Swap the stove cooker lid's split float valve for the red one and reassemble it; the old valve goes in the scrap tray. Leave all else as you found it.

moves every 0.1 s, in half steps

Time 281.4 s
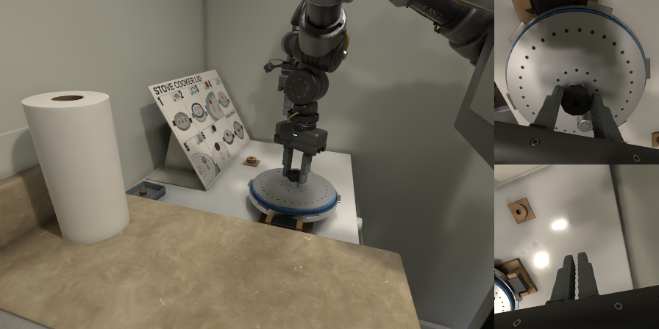C526 R537563481500600500538500593006e569465434 L533581400499600500433499574037e525472352

L503500503500572500500
L503500503500572500500
L503500503500572500500
L503502503500570500500
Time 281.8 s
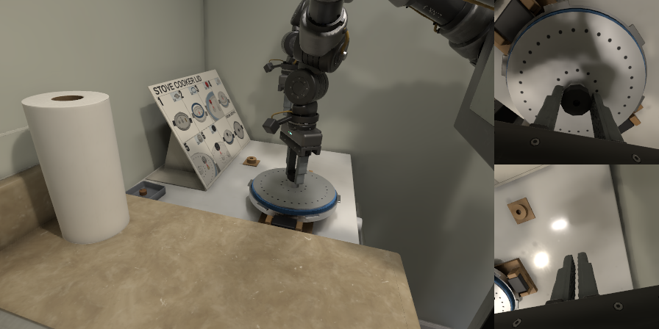C526 R537563481500600500538500593006e569465434 L533581400500600500475499597037e527470353

L502502502500570500500
L502500502500570500500
L502500502500566500500
L502500502500554500500
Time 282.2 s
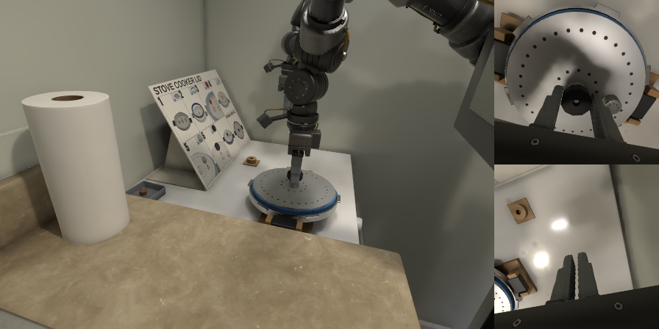C526 R537563481500600500538500593006e569465434 L533581400500600501520499598037e528468354

L502502502500538500500
hold
L502502502500506500500
hold
hold
